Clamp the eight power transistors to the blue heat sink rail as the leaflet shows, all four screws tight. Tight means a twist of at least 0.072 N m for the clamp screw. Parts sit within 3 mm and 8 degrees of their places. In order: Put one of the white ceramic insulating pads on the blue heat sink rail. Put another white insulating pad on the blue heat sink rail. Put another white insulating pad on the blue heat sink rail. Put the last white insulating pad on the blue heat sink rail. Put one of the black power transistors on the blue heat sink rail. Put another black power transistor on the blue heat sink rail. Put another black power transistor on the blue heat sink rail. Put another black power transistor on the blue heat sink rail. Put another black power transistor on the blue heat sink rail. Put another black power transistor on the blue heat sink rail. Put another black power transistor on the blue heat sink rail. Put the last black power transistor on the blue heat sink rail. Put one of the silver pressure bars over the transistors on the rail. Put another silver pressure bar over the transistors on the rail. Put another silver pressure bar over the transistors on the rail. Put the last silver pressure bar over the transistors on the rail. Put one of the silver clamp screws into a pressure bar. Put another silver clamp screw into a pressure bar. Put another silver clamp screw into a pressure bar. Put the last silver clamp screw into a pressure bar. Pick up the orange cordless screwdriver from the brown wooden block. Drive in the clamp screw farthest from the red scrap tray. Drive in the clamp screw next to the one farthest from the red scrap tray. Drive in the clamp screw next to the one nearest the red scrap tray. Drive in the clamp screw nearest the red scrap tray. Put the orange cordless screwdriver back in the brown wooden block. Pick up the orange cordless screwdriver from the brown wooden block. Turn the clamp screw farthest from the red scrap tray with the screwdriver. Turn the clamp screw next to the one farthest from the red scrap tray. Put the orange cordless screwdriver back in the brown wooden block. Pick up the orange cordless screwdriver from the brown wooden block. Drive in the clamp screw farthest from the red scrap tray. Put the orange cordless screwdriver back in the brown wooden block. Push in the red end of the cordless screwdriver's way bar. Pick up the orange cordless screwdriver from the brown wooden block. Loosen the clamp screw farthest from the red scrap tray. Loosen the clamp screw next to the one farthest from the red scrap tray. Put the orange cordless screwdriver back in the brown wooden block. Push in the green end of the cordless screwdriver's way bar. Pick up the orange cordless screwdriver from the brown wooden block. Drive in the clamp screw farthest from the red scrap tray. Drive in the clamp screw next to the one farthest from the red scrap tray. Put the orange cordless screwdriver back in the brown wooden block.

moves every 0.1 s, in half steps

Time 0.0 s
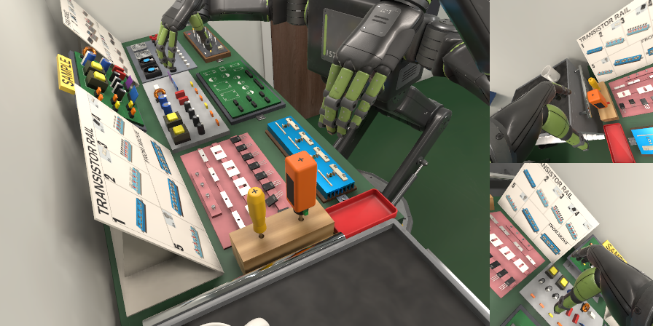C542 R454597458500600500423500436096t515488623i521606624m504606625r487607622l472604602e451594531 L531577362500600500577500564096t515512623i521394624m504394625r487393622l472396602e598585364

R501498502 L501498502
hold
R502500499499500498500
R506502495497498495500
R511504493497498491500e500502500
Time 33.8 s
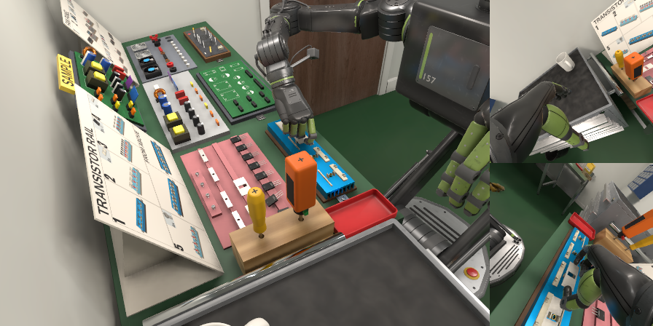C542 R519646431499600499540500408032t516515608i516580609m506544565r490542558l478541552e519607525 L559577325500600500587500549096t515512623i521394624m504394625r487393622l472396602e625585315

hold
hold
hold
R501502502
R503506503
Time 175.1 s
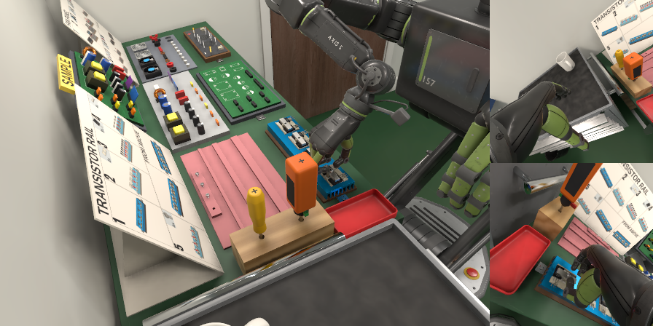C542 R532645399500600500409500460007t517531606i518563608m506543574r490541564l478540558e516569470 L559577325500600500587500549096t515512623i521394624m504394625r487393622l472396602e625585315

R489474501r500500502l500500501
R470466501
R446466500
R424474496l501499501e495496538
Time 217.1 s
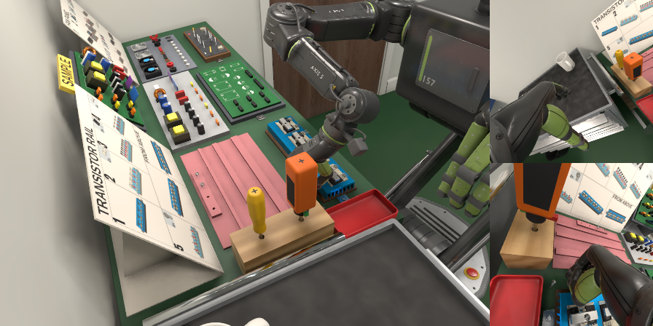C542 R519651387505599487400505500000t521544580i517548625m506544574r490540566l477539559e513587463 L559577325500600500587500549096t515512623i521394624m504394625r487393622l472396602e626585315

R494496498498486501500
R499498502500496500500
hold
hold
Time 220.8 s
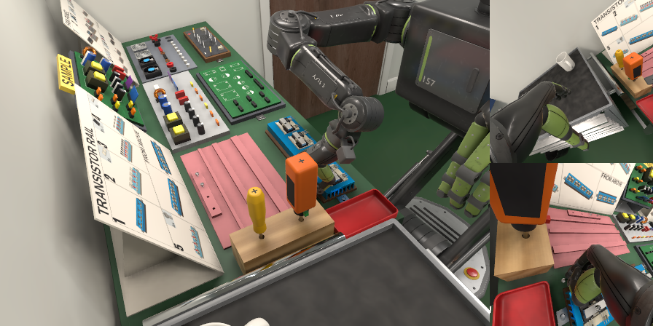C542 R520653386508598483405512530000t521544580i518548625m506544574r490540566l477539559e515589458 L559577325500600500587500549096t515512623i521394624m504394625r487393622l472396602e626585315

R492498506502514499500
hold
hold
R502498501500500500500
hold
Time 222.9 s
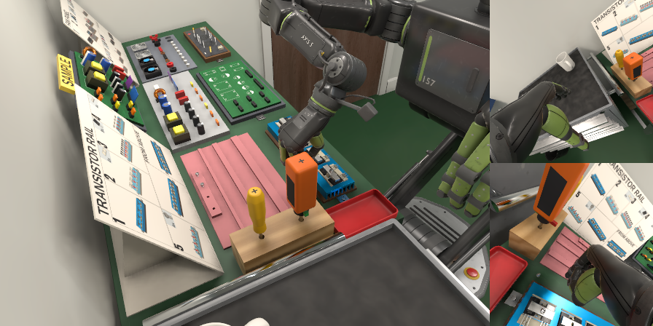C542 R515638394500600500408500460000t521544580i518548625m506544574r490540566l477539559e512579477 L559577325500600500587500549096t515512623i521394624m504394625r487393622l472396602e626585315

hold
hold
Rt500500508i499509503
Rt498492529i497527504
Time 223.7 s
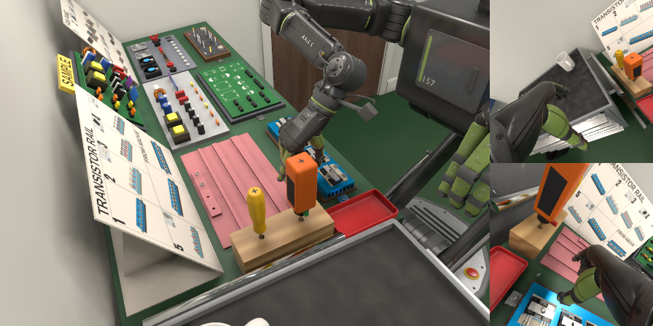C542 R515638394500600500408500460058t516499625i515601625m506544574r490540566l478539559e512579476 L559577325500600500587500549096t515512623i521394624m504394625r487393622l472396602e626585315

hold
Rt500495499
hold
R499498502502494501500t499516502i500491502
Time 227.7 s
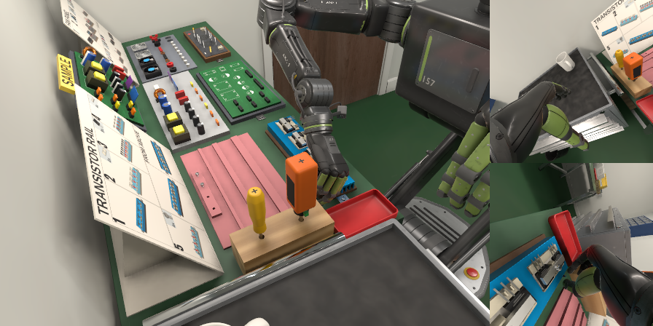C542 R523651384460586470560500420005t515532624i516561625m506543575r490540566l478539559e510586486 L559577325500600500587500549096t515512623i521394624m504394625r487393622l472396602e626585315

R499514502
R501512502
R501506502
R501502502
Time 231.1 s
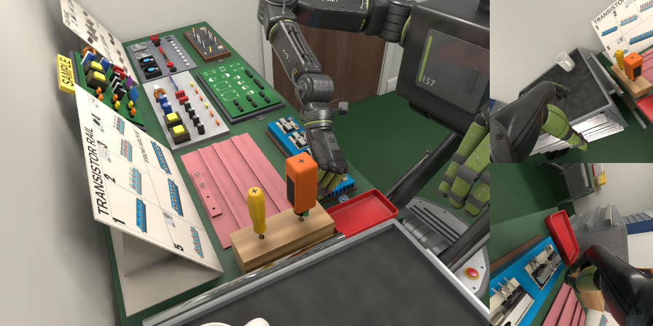C542 R523648385460587472557500418000t515539625i517554626m506544568r490541560l478540555e510583487 L559577325500600500587500549096t515512623i521394624m504394625r487393622l472396602e626585315

R486496519508510488500
R475496522512510481500
R466494521516510476500
R461494519516510474500
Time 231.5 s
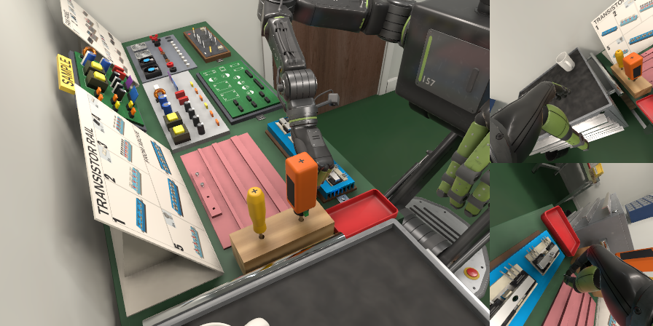C542 R517648389472595484550500413000t515539625i517554626m506544568r490541560l478540555e510583489 L559577325500600500587500549096t515512623i521394624m504394625r487393622l472396602e626585315

R458494521516508474500
R455496524514508473500
R453496525514510473500
R451498523515510471500e497520491
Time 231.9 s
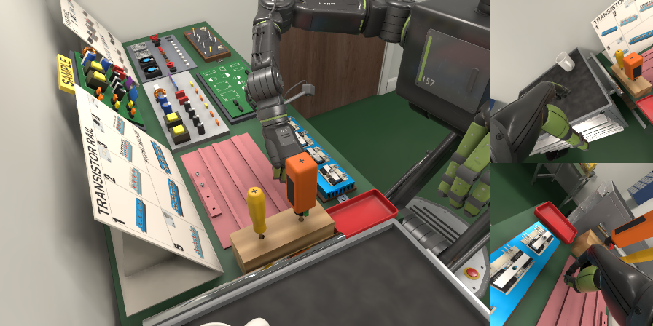C542 R507648395492600496544500410000t515539625i517554626m506544568r490541560l478540555e509589491 L559577325500600500587500549096t515512623i521394624m504394625r487393622l472396602e626585315

R450500520515510471500e497518482
R450500520513510472500e498518480
R451500523513510472500e498522479
R454500522513510471500e499518468
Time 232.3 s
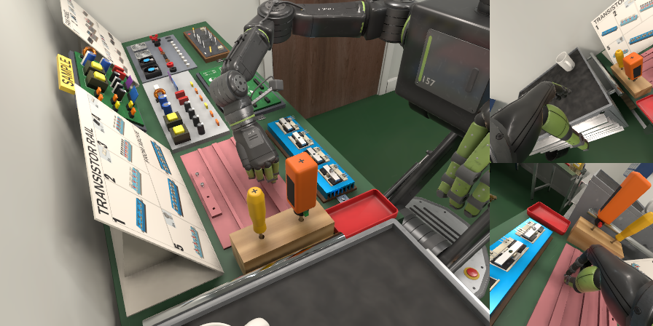C542 R496648400517598507536500407000t515539625i517554626m506544568r490541560l478540555e509594485 L559577325500600500587500549096t515512623i521394624m504394625r487393622l472396602e626585315

R457500518513510471500t502506498
R462500514511510472500
R469500512511510472500
R476500510511508470500
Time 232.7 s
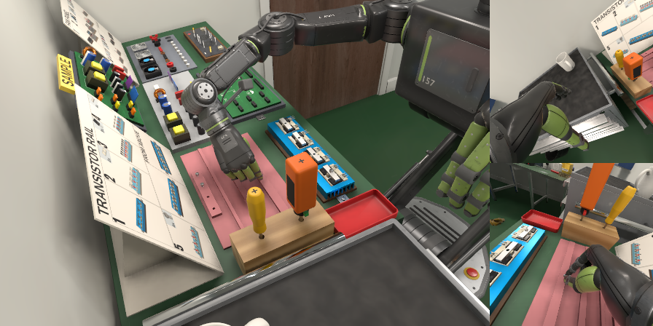C542 R490648402537592512530500405000t516539625i517554626m506544568r490541560l478540555e509597478 L559577325500600500587500549096t515512623i521394624m504394625r487393622l472396602e626585315

R482500505508508473500
R491500503505506485500
R499498504502502494500
hold
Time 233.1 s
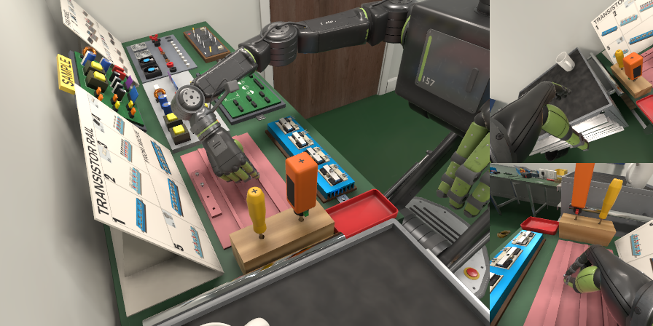C542 R489648403547587513527499404000t516539625i517554626m506544568r490541560l478540555e510601470 L559577325500600500587500549096t515512623i521394624m504394625r487393622l472396602e626585315

hold
R503504503
R505508504
R505508504e499514504
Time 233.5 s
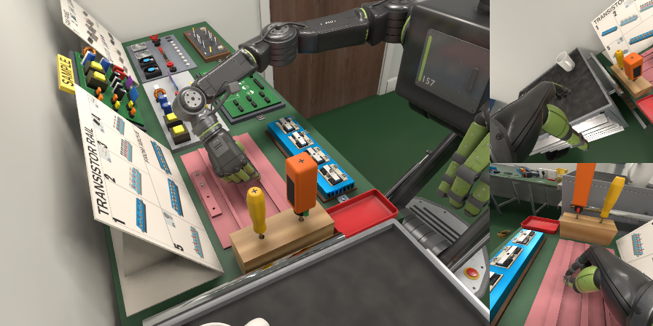C542 R489649403547587513527500404000t516539625i517554626m506544568r490541560l478540555e510601471 L559577325500600500587500549096t515512623i521394624m504394625r487393622l472396602e626585315

R505504504e498516501
R503504503
R501502502
hold
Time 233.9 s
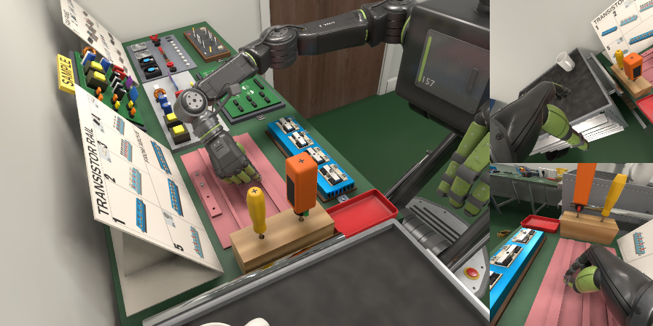C542 R490651403547587513527500404000t516539625i517554626m506544568r490541560l478540555e510603472 L559577325500600500587500549096t515512623i521394624m504394625r487393622l472396602e626585315

hold
hold
R503498503
R503500503
R501502502
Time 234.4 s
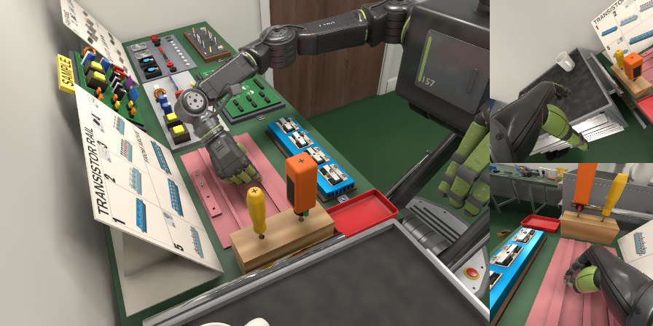C542 R490651403547587513527500404000t516539625i517554626m506544568r490541560l478540555e510603472 L559577325500600500587500549096t515512623i521394624m504394625r487393622l472396602e626585315

R499502502
hold
hold
hold
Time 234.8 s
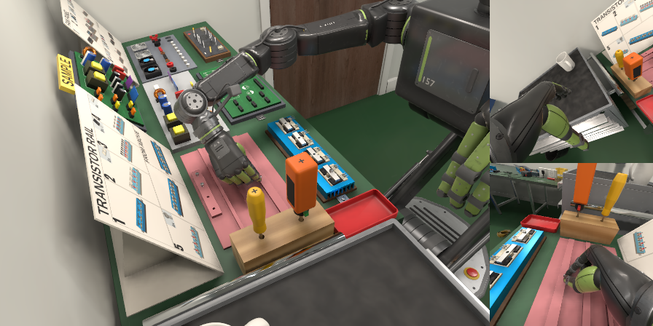C542 R489651403547587513527500404000t517540625i517554626m506544568r490541560l478540555e510604472 L559577325500600500587500549096t515512623i521394624m504394625r487393622l472396602e626585315

Ri501493498
R501500502t500507498m500500499
Ri501492497
Rr499501499l500500499
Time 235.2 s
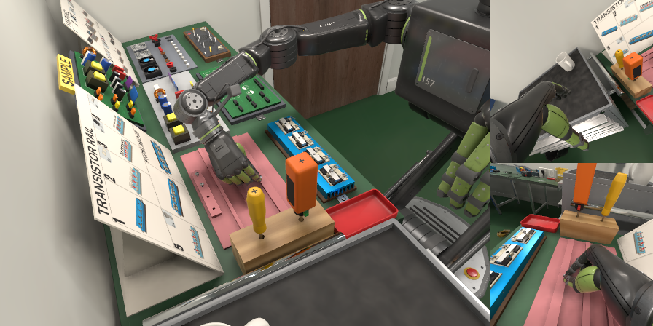C542 R489651403547587513527500404000t517540625i517554626m506544567r490541560l478541555e510604472 L559577325500600500587500549096t515512623i521394624m504394625r487393622l472396602e626585315

Rt500506498
Rt500507498
Rt500505498i501494498
Rt500502500i500498500
Rt500499500i500501500
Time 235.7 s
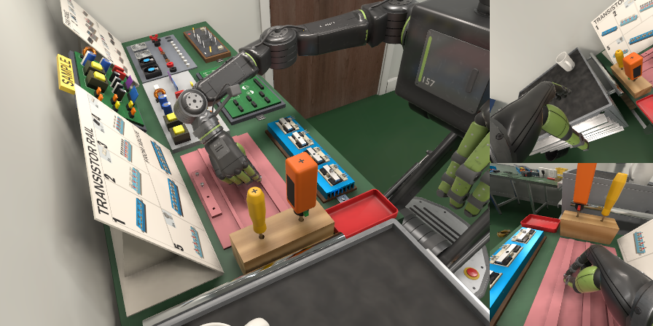C542 R489651403547587513527500404000t517540624i517555626m506544567r490542559l478541554e510604472 L559577325500600500587500549096t515512623i521394624m504394625r487393622l472396602e626585315

Rt500496500i500503499
Rt500494500i500504499
Rt499491500i499507499m500500502r500500502l500500502
Rt499491500i499505500m500499504r500501503
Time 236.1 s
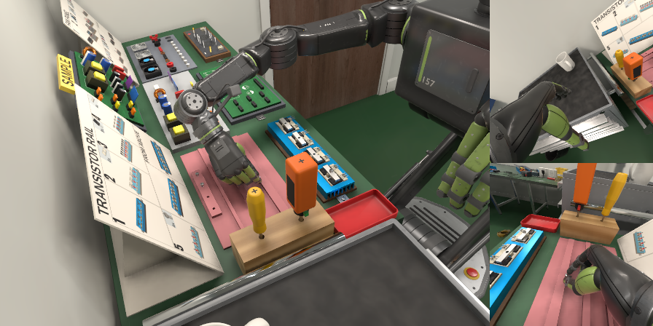C542 R489651403547587513527500404000t516536624i516559625m506544568r490542560l478541554e510604472 L559577325500600500587500549096t515512623i521394624m504394625r487393622l472396602e626585315

Rt498492500i499502500r500501503
Rt498494500m500499503r500500502l500500502
Rt499495501m500500502r500500502
R501498504t499496501
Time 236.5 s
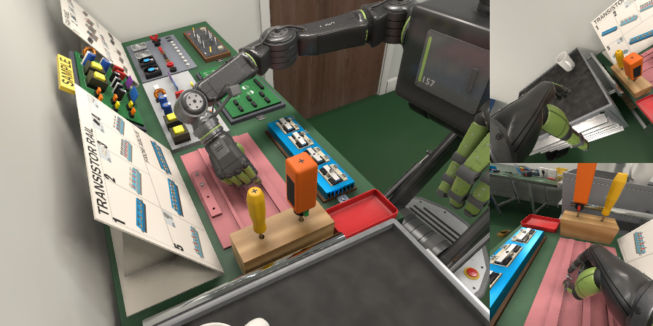C542 R489651403547587513527500404006t515531623i515562625m506542572r490542563l478540557e510604472 L559577325500600500587500549096t515512623i521394624m504394625r487393622l472396602e626585315

R501494504m500501502r500500501l501500501
R501492502t499498501r500499501
R502492501t500501501l501500501
Rt500504500r500499501
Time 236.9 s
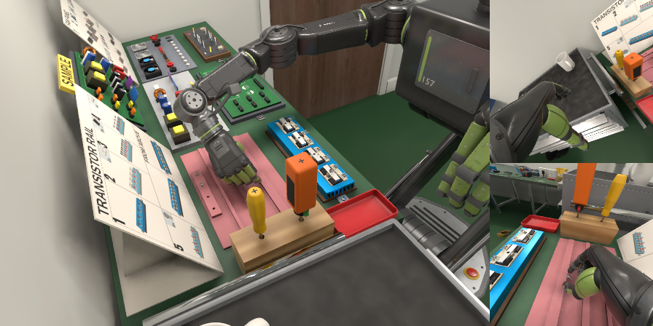C542 R489650403547587513527500404009t514528625i515562625m506543574r490541564l478540558e510603472 L559577325500600500587500549096t515512623i521394624m504394625r487393622l472396602e626585315

Rt501504500r500499501l500499501
hold
R501496502r500499501
R501488502l501499501
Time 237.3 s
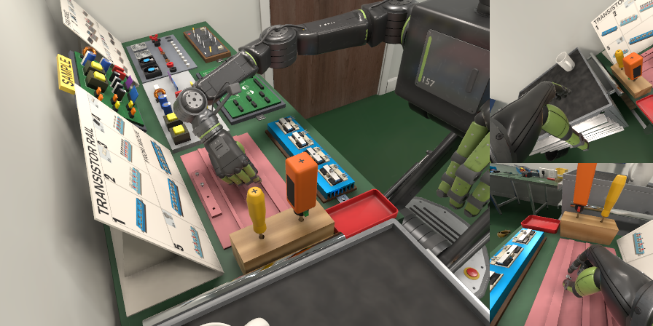C542 R489650403547587513527500404006t515532625i515562625m506543574r490540566l478539559e510603472 L559577325500600500587500549096t515512623i521394624m504394625r487393622l472396602e626585315

R501480502
R502478501
R500480500
R500484500
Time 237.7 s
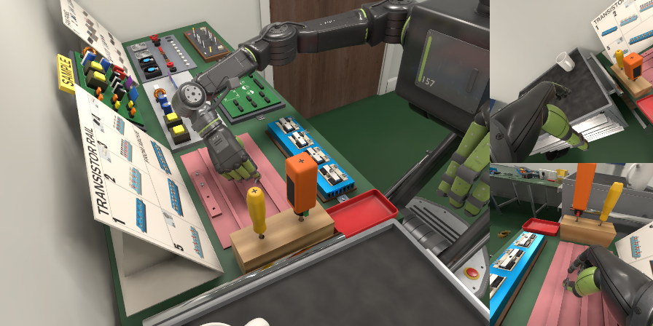C542 R489646403547587513527500404006t515532625i515562625m506543574r490540566l479539560e510601472 L559577325500600500587500549096t515512623i521394624m504394625r487393622l472396602e626585315

R500488500
hold
R501496502
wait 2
Rt500499500i500502501
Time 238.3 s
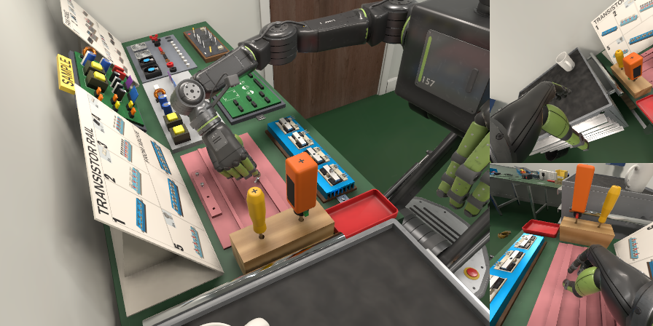C542 R489645403547587513527500404006t515532625i515562625m506543574r490540566l479539560e510601472 L559577325500600500587500549096t515512623i521394624m504394625r487393622l472396602e626585315

Rt500490502i499513503
Rt500474502i499528502
Rt500463499i500536498
Rt500467496i501529495
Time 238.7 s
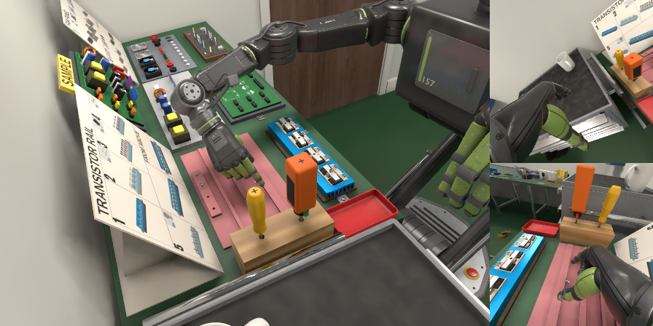C542 R489645403547587513527500404054t515501626i515596627m506543574r490540566l479539560e510601472 L559577325500600500587500549096t515512623i521394624m504394625r487393622l472396602e626585315

hold
hold
hold
hold
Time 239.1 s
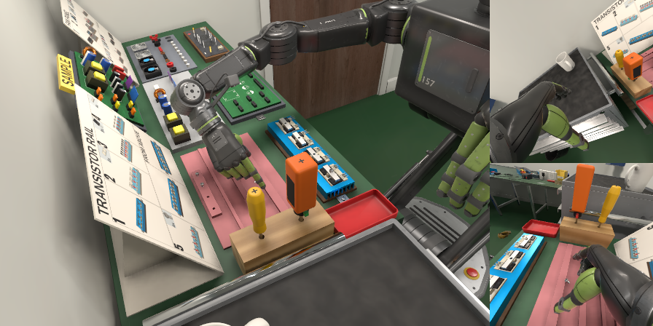C542 R489645403547587513527500404070t515488623i515602625m506543574r490540566l479539560e510601472 L559577325500600500587500549096t515512623i521394624m504394625r487393622l472396602e626585315

R501500502496500513500t500504501i499498500
R503500503492500527500t500516501i499489500
R505498506491500531500t500516499i500490500
R505498506490500533500t500513495i500493498
